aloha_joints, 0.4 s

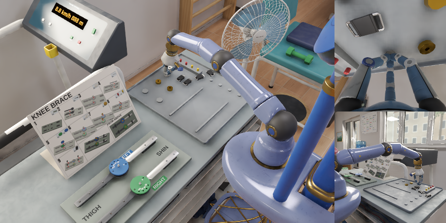R joints 14 69 1 36 -1 62 -58, 743 -161 25, 21 -5 -98, 69 71 11, 0, tips 0 -7 147, 6 3 148, -6 3 148. Torso joints 538. Base. Camera -133 888 1138, 44 -53 -72, -76 -65 1
[0.237, 1.209, 0.020, 0.636, -0.021, 1.084, -1.012, 0.00, 0.000, -0.007, 0.147, 0.006, 0.003, 0.148, -0.006, 0.003, 0.148, 0.538, 0.000, 0.000, 0.000]

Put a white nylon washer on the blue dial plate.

[0.225, 1.129, 0.019, 0.805, -0.023, 0.998, -0.996, 0.00, 0.000, 0.000, 0.144, -0.005, -0.003, 0.141, 0.006, -0.003, 0.141, 0.538, 0.000, 0.000, 0.000]
